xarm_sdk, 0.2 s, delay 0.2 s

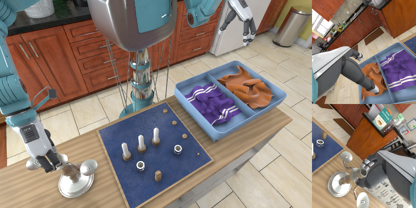R 334 -619 210, -1 0 -100, 97 -26 -1, 37, tips 15 21 124, 24 73 125, 6 73 125. L 448 127 372, 0 0 -100, -100 0 0, 96, tips 15 12 123, 21 -106 124, 4 -106 125. Base. Camera 702 -559 713, -46 46 -75, 70 72 2
right.set_servo_cartesian([333.8, -619.5, 210.2, -179.3, 0.1, 75.1])
right.set_gripper_position(328)
right.move_thumb(15.3, 20.9, 123.7)
right.move_index(24.1, 73.0, 124.9)
right.move_middle(6.3, 72.8, 125.1)
left.set_servo_cartesian([448.1, 126.6, 371.7, 180.0, 0.0, -90.0])
left.set_gripper_position(850)
left.move_thumb(15.1, 12.0, 123.1)
left.move_index(21.2, -105.7, 124.2)
left.move_middle(4.1, -106.2, 125.3)
base.move(0.0, 0.0, 0.0)

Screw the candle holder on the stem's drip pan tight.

right.set_servo_cartesian([333.8, -622.3, 210.8, -179.6, -0.1, 102.4])
right.set_gripper_position(143)
right.move_thumb(16.4, 40.4, 119.8)
right.move_index(23.2, 62.3, 123.0)
right.move_middle(6.3, 61.4, 122.2)
left.set_servo_cartesian([448.0, 126.5, 371.8, 180.0, 0.0, -90.0])
